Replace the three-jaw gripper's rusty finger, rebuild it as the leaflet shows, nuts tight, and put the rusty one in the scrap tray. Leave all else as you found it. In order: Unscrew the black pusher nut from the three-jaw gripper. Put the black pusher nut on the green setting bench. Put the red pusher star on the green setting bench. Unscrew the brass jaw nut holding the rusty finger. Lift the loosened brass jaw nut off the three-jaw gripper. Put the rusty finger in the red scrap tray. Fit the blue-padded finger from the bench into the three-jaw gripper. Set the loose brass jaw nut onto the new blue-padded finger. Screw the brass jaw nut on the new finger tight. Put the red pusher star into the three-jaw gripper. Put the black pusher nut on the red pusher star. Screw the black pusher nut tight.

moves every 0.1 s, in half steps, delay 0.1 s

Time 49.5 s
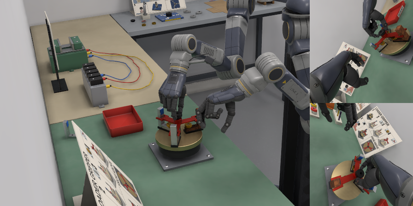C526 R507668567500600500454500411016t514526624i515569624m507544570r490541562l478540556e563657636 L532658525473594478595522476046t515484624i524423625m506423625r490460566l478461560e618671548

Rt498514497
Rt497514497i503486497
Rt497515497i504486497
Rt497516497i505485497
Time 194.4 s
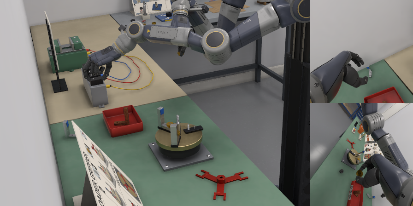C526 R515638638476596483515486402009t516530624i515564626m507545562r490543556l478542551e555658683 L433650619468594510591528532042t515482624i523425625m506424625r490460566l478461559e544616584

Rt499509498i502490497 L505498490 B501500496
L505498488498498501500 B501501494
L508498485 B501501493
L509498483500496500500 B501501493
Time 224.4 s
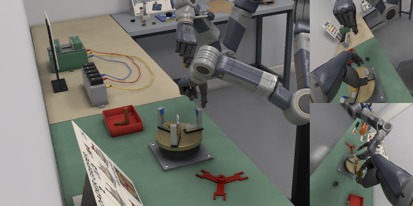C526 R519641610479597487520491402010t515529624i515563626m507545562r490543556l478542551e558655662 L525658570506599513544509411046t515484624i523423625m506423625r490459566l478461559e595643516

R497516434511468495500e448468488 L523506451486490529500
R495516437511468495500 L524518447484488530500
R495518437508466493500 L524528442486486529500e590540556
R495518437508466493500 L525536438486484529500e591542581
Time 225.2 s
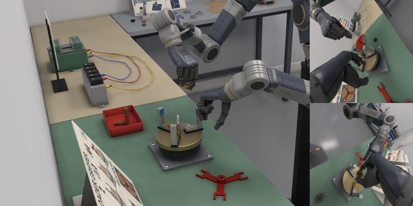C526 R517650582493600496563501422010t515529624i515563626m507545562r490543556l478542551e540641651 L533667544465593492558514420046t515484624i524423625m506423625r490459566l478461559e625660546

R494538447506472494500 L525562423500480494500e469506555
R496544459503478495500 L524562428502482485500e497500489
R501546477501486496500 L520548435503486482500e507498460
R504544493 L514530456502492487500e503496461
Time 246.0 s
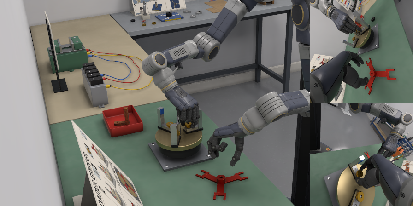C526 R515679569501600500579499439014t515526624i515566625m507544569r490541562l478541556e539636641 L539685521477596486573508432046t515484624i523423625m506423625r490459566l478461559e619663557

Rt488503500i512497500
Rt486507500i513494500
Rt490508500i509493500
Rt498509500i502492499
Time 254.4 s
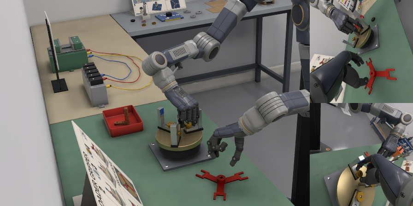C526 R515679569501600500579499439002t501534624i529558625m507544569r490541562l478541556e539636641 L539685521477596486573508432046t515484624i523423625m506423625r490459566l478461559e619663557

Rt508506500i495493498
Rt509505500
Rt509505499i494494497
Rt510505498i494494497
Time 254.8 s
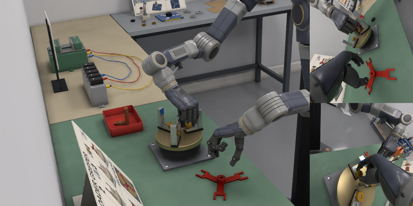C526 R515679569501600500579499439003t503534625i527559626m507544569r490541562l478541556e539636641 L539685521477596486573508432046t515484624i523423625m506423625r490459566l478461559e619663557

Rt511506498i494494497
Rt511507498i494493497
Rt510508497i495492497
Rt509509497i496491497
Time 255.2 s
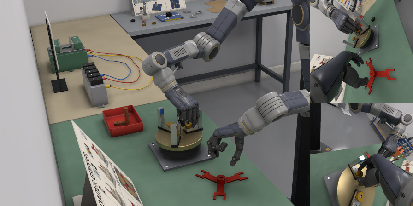C526 R515679569501600500579499439009t510530625i519562626m507544569r490541562l478541556e539636641 L539685521477596486573508432046t515484624i523423625m506423625r490459566l478461559e619663557

hold
Rt503498500i499502500
Rt501496500i500505500
Rt499496500i502504500
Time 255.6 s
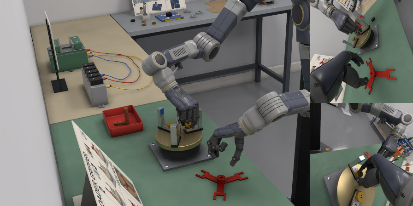C526 R515679569501600500579499439012t515528625i515564626m507544569r490541562l478541556e539636641 L539685521477596486573508432046t515484624i524423625m506423625r490459566l478461559e619663557

Rt493498500i506502500
Rt488502500i511497500
Rt486506500i513494500
Rt490508500i509493500
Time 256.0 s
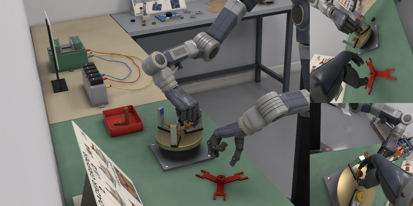C526 R515679569501600500579499439014t506526625i524566626m507544569r490541562l478541556e539636641 L539685521477596486573508432046t515484624i523423625m506423625r490459566l478461559e619663557

Rt498509500i502492499
Rt505510499i496490498
Rt508511498i494490497
Rt508506499i495493498
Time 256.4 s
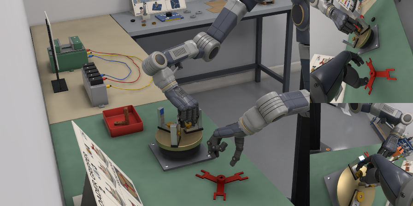C526 R515679569501600500579499439001t502535625i529558625m507544569r490541562l478541556e539636641 L539685521477596486573508432046t515484624i523423625m506423625r490459566l478461559e619663557

Rt509505500
Ri495494498
Rt510505499i495494497
Rt510506498i494494497
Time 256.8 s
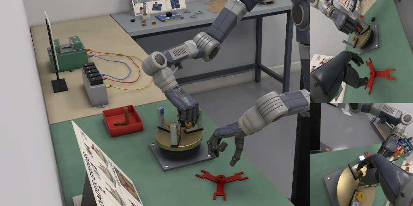C526 R515679569501600500579499439004t504533625i526559626m507544569r490541562l478541556e539636641 L539685521477596486573508432046t515484624i523423625m506423625r490459566l478461559e619663557

Rt510507498i494493497
Rt510508497i494492497
Rt510509497
Ri498491497
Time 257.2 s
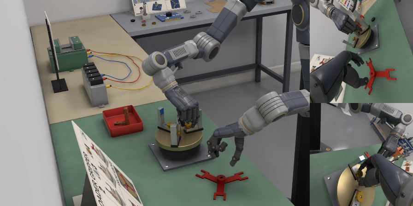C526 R515679569501600500579499439009t511530625i518563626m507544569r490541562l478541556e539636641 L539685521477596486573508432046t515484624i523423625m506423625r490459566l478461559e619663557

Rt503499500i498501500
Rt502496500i499504500
Rt501495500i500505500
Rt496497500i504503500
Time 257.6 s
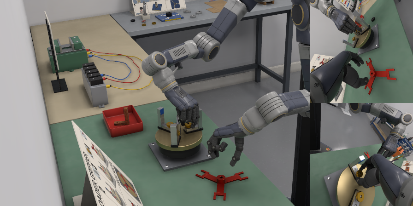C526 R515679569501600500579499439012t514528625i515565626m507544569r490541562l478541556e539636641 L539685521477596486573508432046t515484624i523423625m506423625r490459566l478461559e619663557

Rt490501500i510499500
Rt486505500i513495500
Rt487508500i511493500
Rt495508499i505492499
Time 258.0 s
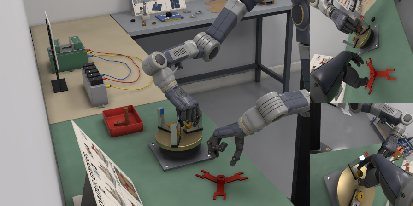C526 R515679569501600500579499439012t503527625i527564626m507544569r490541562l478541556e539636641 L539685521477596486573508432046t515484624i523423625m506423625r490459566l478461559e619663557

Rt503510499i498491498
Rt507511498i495489497
Rt509506500i495492498
Ri495493498
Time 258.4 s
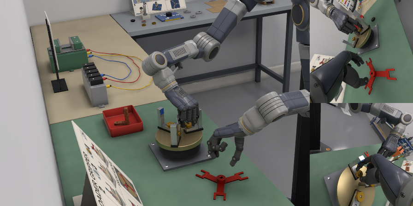C526 R515679569501600500579499439000t502536624i529557625m507544569r490541562l478541556e539636641 L539685521477596486573508432046t515484624i523423625m506423625r490459566l478461559e619663557

Rt509505500i495494498
Rt509505499i494494498
Rt510506498i494494497
Rt511506498i494493497
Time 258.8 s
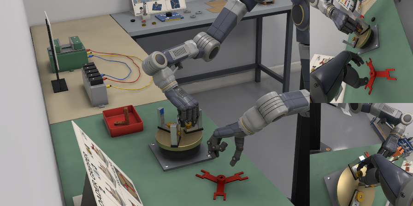C526 R515679569501600500579499439005t505533625i525560626m507544569r490541562l478541556e539636641 L539685521477596486573508432046t515484624i523423625m506423625r490459566l478461559e619663557

Rt511508498i495492497
Rt510509497i495492497
hold
Rt504500499i497500499
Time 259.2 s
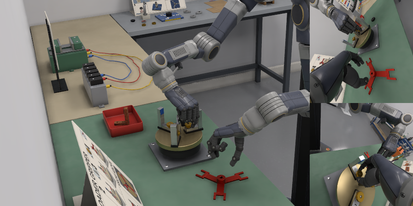C526 R515679569501600500579499439009t512530625i517563626m507544569r490541562l478541556e539636641 L539685521477596486573508432046t515484624i523423625m506423625r490459566l478461559e619663557

Rt502497500i498503500
Rt501495500i499504500
Rt498496500i502503500
Rt493499500i508501500
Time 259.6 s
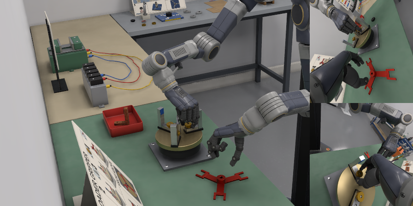C526 R515679569501600500579499439013t515527625i515566626m507544569r490541562l478541556e539636641 L539685521477596486573508432046t515484624i523423625m506423625r490459566l478461559e619663557

Rt487504500i512497500
Rt486507500i513493500
Rt492508500i508493500
Rt500509500i501492499
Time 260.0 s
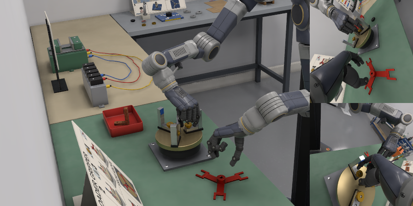C526 R515679569501600500579499439010t500529625i529563626m507544569r490541562l478541556e539636641 L539685521477596486573508432046t515484624i523423625m506423625r490459566l478461559e619663557

Rt506511499i496490498
Rt508510498i494490497
Rt508506499i495493498
Rt509505499
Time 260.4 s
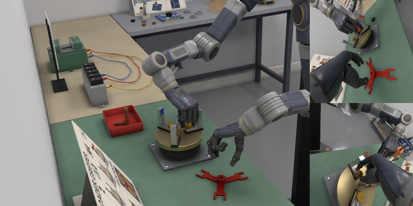C526 R515679569501600500579499439001t502536624i528558626m507544569r490541562l478541556e539636641 L539685521477596486573508432046t515484624i523423625m506423625r490459566l478461559e619663557

Ri495493497
Rt510505499i494494497
Rt511506498i494494497
Rt512507498i494493497
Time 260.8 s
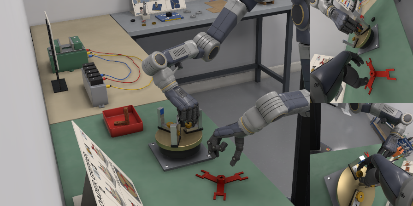C526 R515679569501600500579499439005t505532625i524560626m507544569r490541562l478541556e539636641 L539685521477596486573508432046t515484624i523423625m506423625r490459566l478461559e619663557

Rt511508498i495492497
Rt509509497i495491497
Rt507510497
Rt503499500i498502500
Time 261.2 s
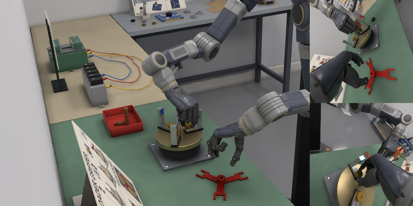C526 R515679569501600500579499439010t513529625i516563626m507544569r490541562l478541556e539636641 L539685521477596486573508432046t515484624i523423625m506423625r490459566l478461559e619663557

Rt501496500i499504500
Rt500496500i501504500
Rt495498500i505502500
Rt489501500i511499500
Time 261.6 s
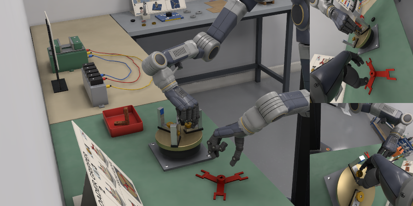C526 R515679569501600500579499439014t515526625i515566626m507544569r490541562l478541556e539636641 L539685521477596486573508432046t515484624i523423625m506423625r490459566l478461559e619663557

Rt485506500i513495500
Rt489508500i510493500
Rt497509499i504492499
Rt504510499i497490498
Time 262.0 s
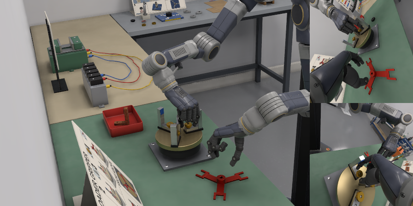C526 R515679569501600500579499439007t500531625i530562626m507544569r490541562l478541556e539636641 L539685521477596486573508432046t515484624i523423625m506423625r490459566l478461559e619663557

Rt507510498i494489497
Rt509506500i495493498
hold
Rt509505500i495494498
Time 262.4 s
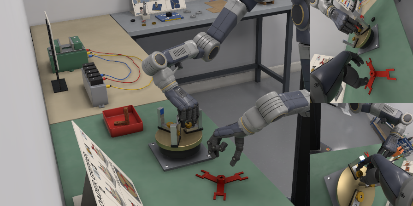C526 R515679569501600500579499439001t502535624i527558625m507544569r490541562l478541556e539636641 L539685521477596486573508432046t515484624i523423625m506423625r490459566l478461559e619663557

Rt510505498i495494497
Rt510505498i494494497
Rt511506498i494493497
Rt510507498i494492497
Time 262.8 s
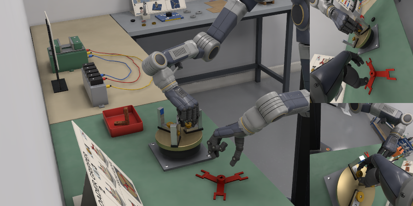C526 R515679569501600500579499439006t507532624i523561626m507544569r490541562l478541556e539636641 L539685521477596486573508432046t515484624i523423625m506423625r490459566l478461559e619663557

Rt510509497i495492497
hold
Rt504499500i498501500
Rt502497500i499503500
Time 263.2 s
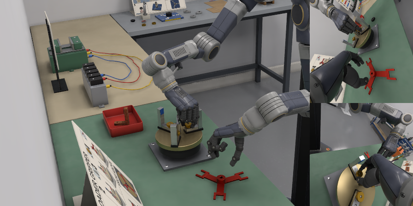C526 R515680569501600500579499439010t514529624i516563626m507544569r490541562l478541556e539636641 L539685521477596486573508432046t515484624i523423625m506423625r490459566l478461559e619663557

Rt501495500i499504500
Rt497497500i503503500
Rt491500500i509500500
Rt486504500i513496500
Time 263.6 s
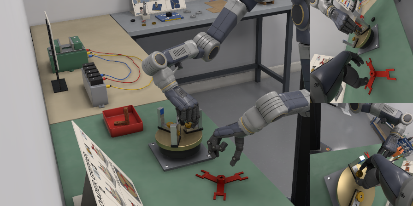C526 R515679569501600500579499439016t513525625i517567626m507544569r490541562l478541556e539636641 L539685521477596486573508432046t515484624i523423625m506423625r490459566l478461559e619663557

Rt486507500i512493500
Rt493508499i506493499
Rt502510499i500492498
Rt506511499i495490498
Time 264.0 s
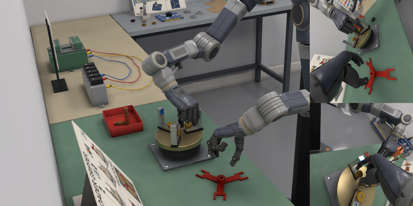C526 R515679569501600500579499439005t500532625i530560625m507544569r490541562l478541556e539636641 L539685521477596486573508432046t515484624i523423625m506423625r490459566l478461559e619663557

Rt508509499i494490498
Rt508505500i495493498
Rt509505499
Rt510505499i495494497
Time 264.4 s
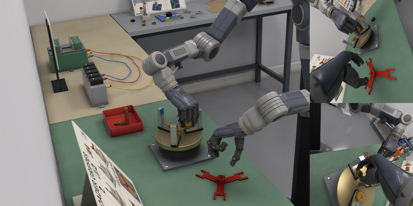C526 R515679569501600500579499439002t502535624i527558626m507544569r490541562l478541556e539636641 L539685521477596486573508432046t515484624i523423625m506423625r490459566l478461559e619663557

Rt510505498i494494497
Rt511506498i494493497
Rt511507498i494493497
Rt510508498i495492497
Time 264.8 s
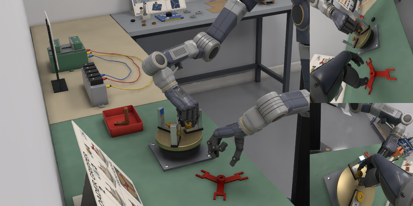C526 R515679569501600500579499439007t508531624i522562626m507544569r490541562l478541556e539636641 L539685521477596486573508432046t515484624i523423625m506423625r490459566l478461559e619663557

Rt509509497i496491497
hold
Rt502498500i498502500
Rt501495500i499505500
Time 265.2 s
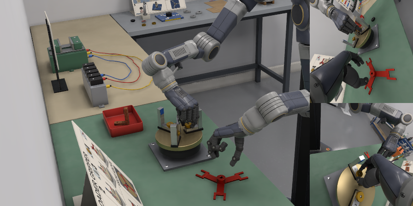C526 R515679569501600500579499439010t514529624i516563626m507544569r490541562l478541556e539636641 L539685521477596486573508432046t515484624i523423625m506423625r490459566l478461559e619663557

Rt499496500i501504500
Rt494498500i506502500
R502500501t488503500i511497500
Rt486506500i513494500
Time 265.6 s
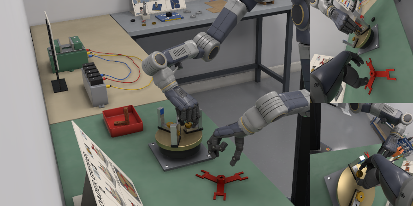C526 R515679569501600500579499439016t511525624i519567626m507544569r490541562l478541556e539636641 L539685521477596486573508432046t515484624i523423625m506423625r490459566l478461559e619663557

Rt490508500i509493500
Rt498508500i502492499
Rt505510499i497490498
Rt508510499i494489497
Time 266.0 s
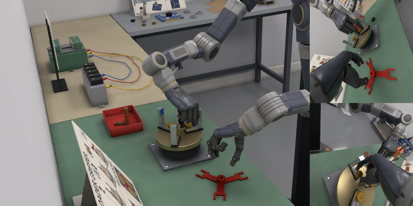C526 R515680569501600500579499439003t500534625i529559625m507544569r490541562l478541556e539636641 L539685521477596486573508432046t515484624i523423625m506423625r490459566l478461559e619663557

Rt509506500i495493498
R501498504t509505500
Rt510505499i496494497
Rt510505498i495494497
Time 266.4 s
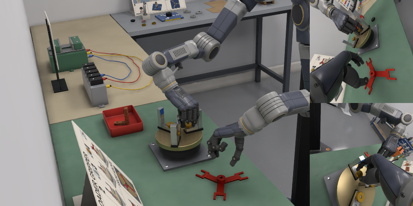C526 R515680569501600500579499439002t502534625i527558626m507544569r490541562l478541556e539636641 L539685521477596486573508432046t515484624i523423625m506423625r490459566l478461559e619663557

Rt511506498i494494497
Rt511506498i494493497
Rt511507498i494492497
Rt510509498i495491497
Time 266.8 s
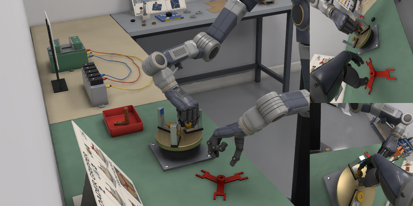C526 R515680569501600500579499439008t509531624i521562626m507544569r490541562l478541556e539636641 L539685521477596486573508432046t515484624i523423625m506423625r490459566l478461559e619663557

hold
Rt503499500i498501500
Rt502496500i500504500
Rt501495500i500504500
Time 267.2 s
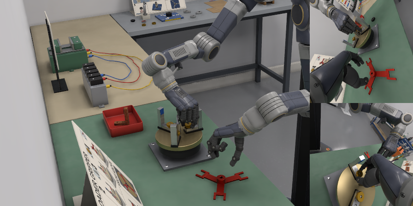C526 R515680569501600500579499439010t514529625i515564626m507544569r490541562l478541556e539636641 L539685521477596486573508432046t515484624i523423625m506423625r490459566l478461559e619663557

Rt496497500i504503500
Rt490501500i510499500
Rt486505500i513495500
Rt488507500i512493500
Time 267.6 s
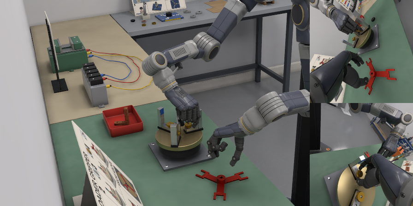C526 R515680569501600500579499439016t510525625i520567626m507544569r490541562l478541556e539636641 L539685521477596486573508432046t515484624i523423625m506423625r490459566l478461559e619663557

Rt495508499i505492499
Rt503510499i498491498
Rt507511498i494490497
Rt509506500
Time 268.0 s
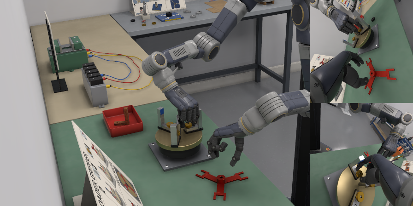C526 R515680569501600500579499439001t501535624i529558625m507544569r490541562l478541556e539636641 L539685521477596486573508432046t515484624i523423625m506423625r490459566l478461559e619663557

hold
Rt509505500i496493498
Rt509506499i495494498
Rt510506498i494494497
Rt511506498i493493497
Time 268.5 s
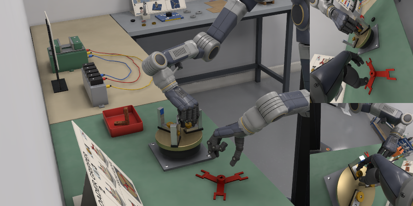C526 R515679569501600500579499439003t504533625i526559626m507544569r490541562l478541556e539636641 L539685521477596486573508432046t515484624i523423625m506423625r490459566l478461559e619663557

Rt511507497i494493497
Rt511508497i495492497
Ri496491497
Rt504500500i497501500
